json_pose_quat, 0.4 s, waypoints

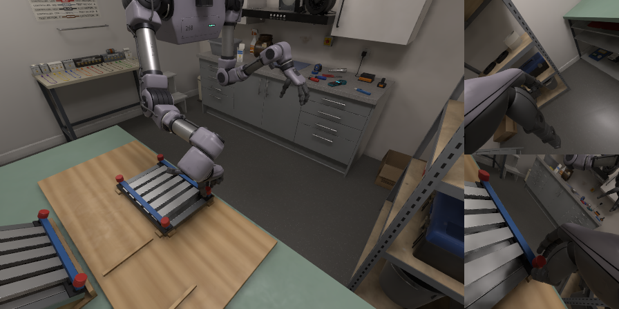R 442 -337 71, 0 1 -100, -47 88 1, 31, tips 15 24 124, 23 70 126, 5 70 125, -11 40 66, -27 38 59. L 410 260 214, 0 0 -100, -100 0 0, 96, tips 15 12 123, 26 -105 124, 5 -106 125, -16 -106 122, -40 -102 103. Base. Camera 870 -701 634, -53 61 -60, 75 66 2
{"right": {"position": [0.442, -0.337, 0.071], "rotation": [0.001, -0.242, 0.970, 0.004], "gripper": 0.031, "thumb": [0.015, 0.024, 0.124], "index": [0.023, 0.070, 0.126], "middle": [0.005, 0.070, 0.125], "ring": [-0.011, 0.040, 0.066], "little": [-0.027, 0.038, 0.059]}, "left": {"position": [0.410, 0.260, 0.214], "rotation": [0.000, -0.707, 0.707, 0.000], "gripper": 0.096, "thumb": [0.015, 0.012, 0.123], "index": [0.026, -0.105, 0.124], "middle": [0.005, -0.106, 0.125], "ring": [-0.016, -0.106, 0.122], "little": [-0.040, -0.102, 0.103]}, "base": [0.000, 0.000, 0.000]}

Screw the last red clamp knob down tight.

{"right": {"position": [0.442, -0.336, 0.071], "rotation": [0.000, -0.229, 0.973, 0.004], "gripper": 0.027, "thumb": [0.015, 0.026, 0.124], "index": [0.023, 0.065, 0.125], "middle": [0.005, 0.067, 0.125], "ring": [-0.012, 0.041, 0.065]}}
